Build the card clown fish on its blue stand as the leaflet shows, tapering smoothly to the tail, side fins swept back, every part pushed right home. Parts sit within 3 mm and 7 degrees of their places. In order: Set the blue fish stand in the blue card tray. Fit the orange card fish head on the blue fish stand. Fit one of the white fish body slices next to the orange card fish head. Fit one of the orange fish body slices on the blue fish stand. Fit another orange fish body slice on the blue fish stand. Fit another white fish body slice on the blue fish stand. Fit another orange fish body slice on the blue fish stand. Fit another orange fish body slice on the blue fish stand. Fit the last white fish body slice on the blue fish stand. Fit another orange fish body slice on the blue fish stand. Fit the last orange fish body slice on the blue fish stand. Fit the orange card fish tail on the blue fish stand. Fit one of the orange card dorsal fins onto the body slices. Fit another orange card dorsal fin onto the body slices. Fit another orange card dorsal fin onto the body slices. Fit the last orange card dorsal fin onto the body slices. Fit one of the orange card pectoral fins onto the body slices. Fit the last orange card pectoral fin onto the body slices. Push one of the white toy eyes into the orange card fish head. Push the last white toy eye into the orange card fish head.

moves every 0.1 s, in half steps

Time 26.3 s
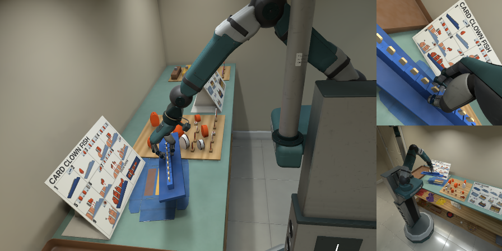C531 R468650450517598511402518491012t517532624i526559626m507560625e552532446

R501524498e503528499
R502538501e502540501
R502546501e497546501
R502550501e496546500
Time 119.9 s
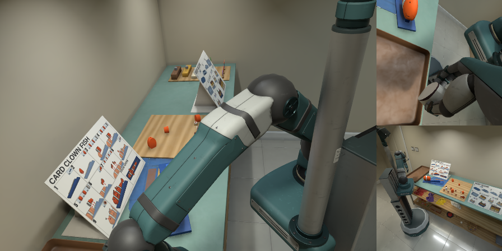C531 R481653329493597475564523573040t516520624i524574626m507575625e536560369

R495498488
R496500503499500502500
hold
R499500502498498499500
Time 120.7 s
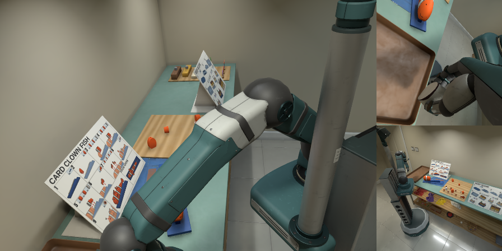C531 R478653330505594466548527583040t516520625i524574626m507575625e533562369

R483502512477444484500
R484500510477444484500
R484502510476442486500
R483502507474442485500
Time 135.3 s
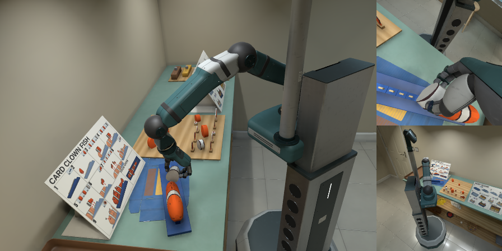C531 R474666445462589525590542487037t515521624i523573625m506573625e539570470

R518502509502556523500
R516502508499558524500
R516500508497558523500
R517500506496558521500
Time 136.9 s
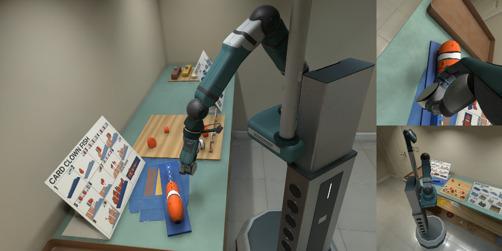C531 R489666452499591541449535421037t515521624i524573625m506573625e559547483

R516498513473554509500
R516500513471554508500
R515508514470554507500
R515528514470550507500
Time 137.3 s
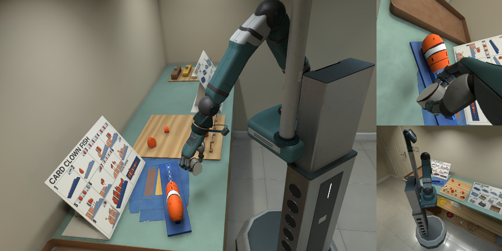C531 R493667454506598519419516444037t515521624i524573625m506573625e564544487

R513548513472542506500
R507570508485524503500
R503582504
R499572502
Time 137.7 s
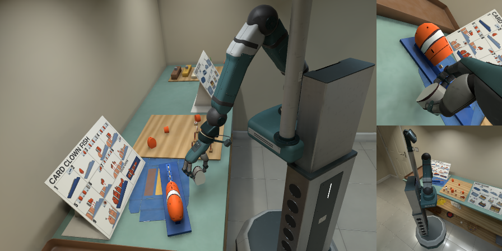C531 R494681455506600505409507459036t515521624i524573625m506573625e556549484

R502550501
R502524501
R502508501
hold
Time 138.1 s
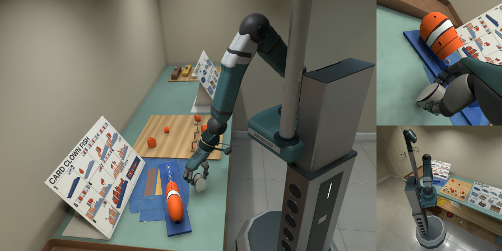C531 R494688455506600505409507459036t515521624i524573625m506573625e551553482

hold
hold
R500504500499502502500
R501508498
R503510499
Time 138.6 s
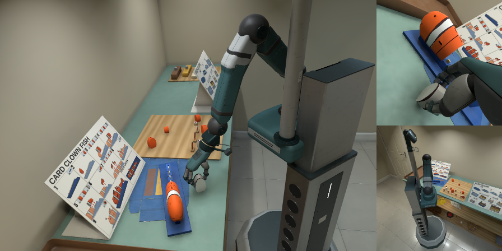C531 R495689455505600504409506460036t515521624i524573625m506573625e550554482

R502510501
R502510501500502500500
R500498500500500500500m501494499
hold
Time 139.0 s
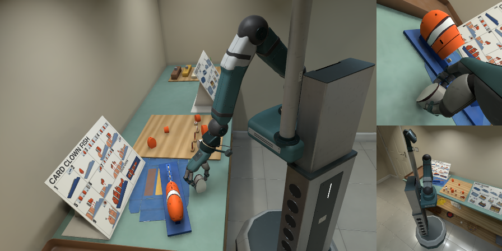C531 R495689455505600504409506460037t515521624i524572625m506572624e549554482

R500500500
hold
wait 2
Rt501509499i499496500m500496499
Rt500502500i500499500m500499500
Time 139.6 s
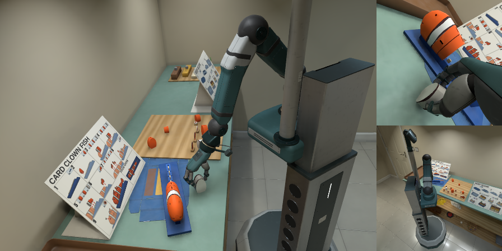C531 R495689455505600504409506459037t515521624i524572625m507573625e550554482

Rt500498500i500501500m500502500
Rt500497500i500504500m500504500
R500500500t500494500i500507500m500507500
Rt500482500i500519500m500518500
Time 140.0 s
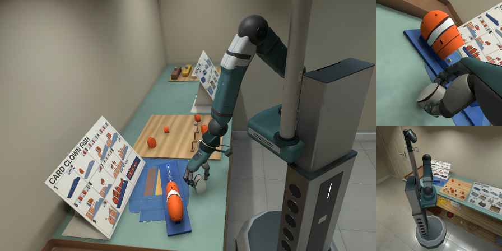C531 R495689455505600504409506459045t515517624i524576625m507577625e550554482

Rt500477500i500523500m500522500
hold
hold
hold
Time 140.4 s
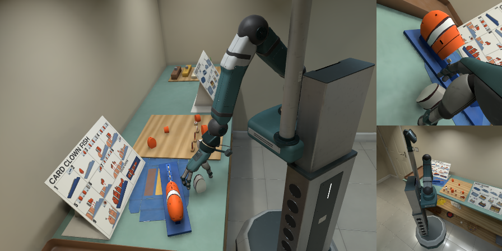C531 R495689455505600504409506459090t515494624i524599625m507599625e550554482

hold
hold
R500492500
R502470501
R503450499503496499500
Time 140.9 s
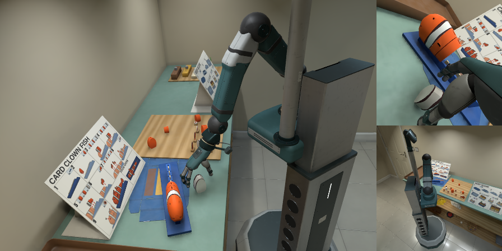C531 R495685455505600505409506459090t515494624i524599625m507599625e552552482

R504444497513484497500
R502452496521468495500
R501472494529454492500
R501490494532446489500
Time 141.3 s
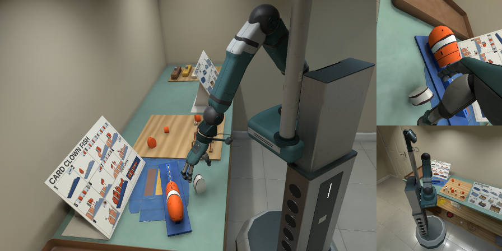C531 R495677455505597523423519439090t515494624i524599625m507599625e558547484

R501498494532444489500
R503500495530442490500
R504500496528442489500
R504500496526442489500
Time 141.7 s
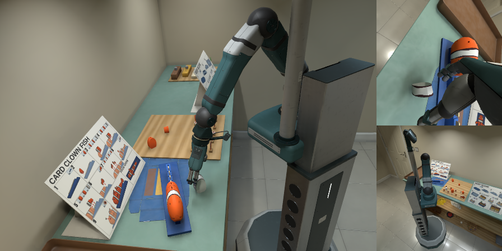C531 R495676455498589545458540419090t515494624i524599625m507599625e557549482

R504500496524440488500
R504500497522440487500
R505500498521440486500
R505498498519440485500
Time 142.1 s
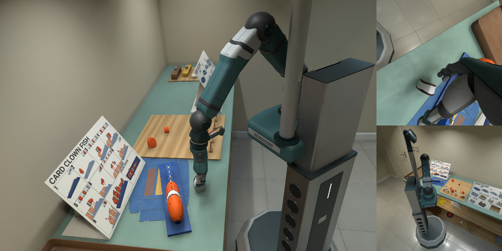C531 R496676455483582554501555417090t515494624i524599625m507599625e554552478

R504498500517440484500
R504500502514440482500
R504498502513438480500
R504498502511438479500
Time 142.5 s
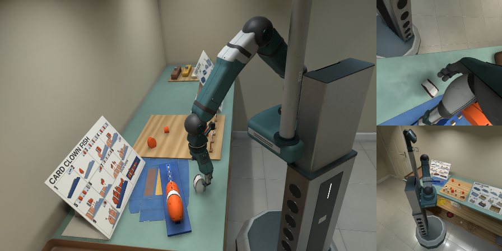C531 R496676455469580552545560434090t515494624i524599625m507599625e552554476

R504498502508440479500
R503498504506440476500
R502498505504440475500
R500498504502440474500
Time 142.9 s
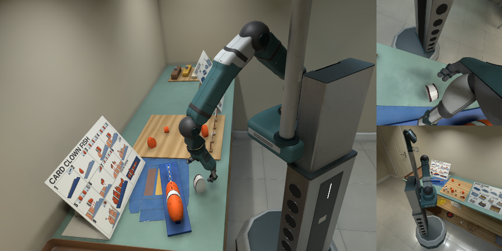C531 R496675455463584539579551465090t515494624i524599625m507599625e549557474

R501498503498440472500
R498498504497442471500
R498498504494442468500
R498498504491446469500
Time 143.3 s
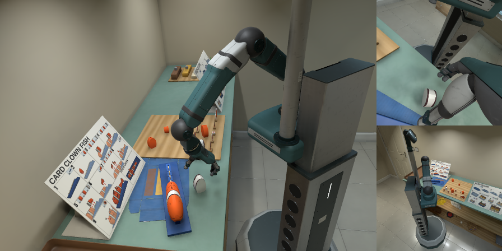C531 R496675456470593520595530503090t515494624i524599625m507599625e545561473

R498502504490452470500
R497506501491458473500
R498512499492468480500
R500514500493480487500
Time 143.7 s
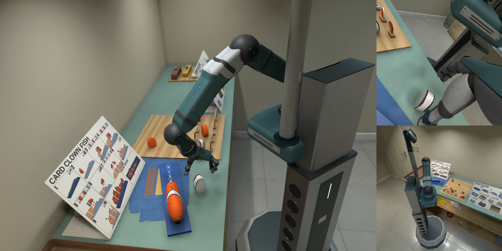C531 R496677456484598507595514528090t515494624i524599625m507599625e541566472

R502508501496490494500
hold
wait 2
R500500500
R501500498
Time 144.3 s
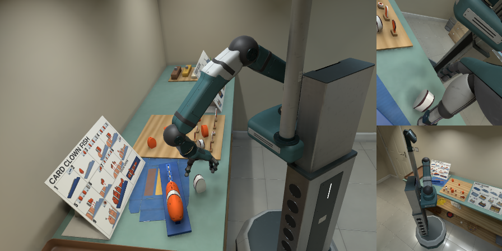C531 R496678456485599505594513531090t515494624i524599625m507599625e540567472

hold
hold
hold
R501500498503510508500
R504500497504522518500
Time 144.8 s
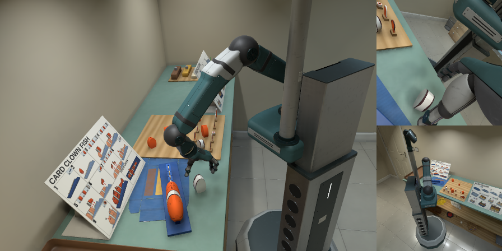C531 R496678455483598507595514528090t515494624i524599625m507599625e541567472

R504496496506534528500
R504494496504544536500
R504496496501550538500
R506496496499552538500
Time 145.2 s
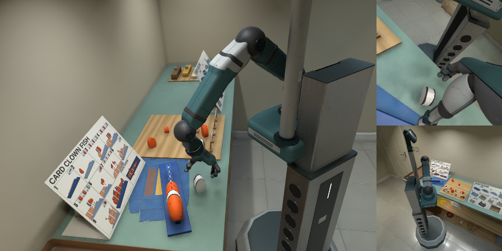C531 R496677455463591518593537500090t515494624i524599625m507599625e547560473

R504496496496554534500
R502496496493554532500
R500496496489556530500
R500494496487556529500
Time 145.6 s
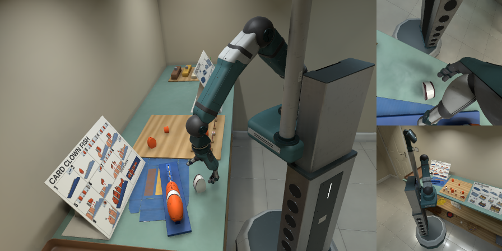C531 R497676454452582532573557462090t515494624i524599625m507599625e553554475

R500494496484556528500
R500496496480556526500
R500496496477556524500
R498494495475554523500
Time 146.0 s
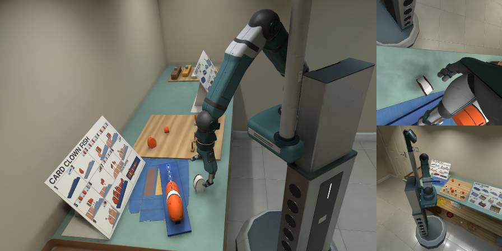C531 R496675453453577542537561430090t515494624i524599625m507599625e558550478

R498494495472554520500
R500494496470554519500
R500494496467554517500
R501494498465552516500
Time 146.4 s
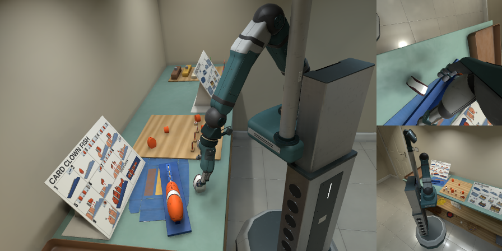C531 R496674453459581543496545411090t515494624i524599625m507599625e562546481

R499492497463548515500
R499494497464546513500
R500494500466540510500
R500496500473530509500
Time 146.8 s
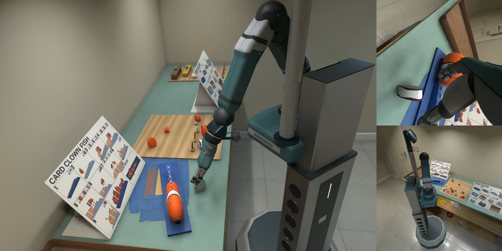C531 R496673452464587534461519410090t515494624i524599625m507599625e564545483

R500498500485516503500
hold
hold
hold
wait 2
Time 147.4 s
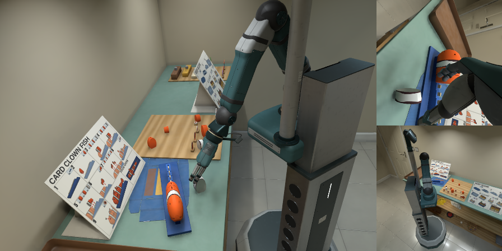C531 R496672452465589530454512412090t515494624i524599625m507599625e564545483

R499500502
hold
R499500502499500502500
hold
R502500501500500500500
B499500497
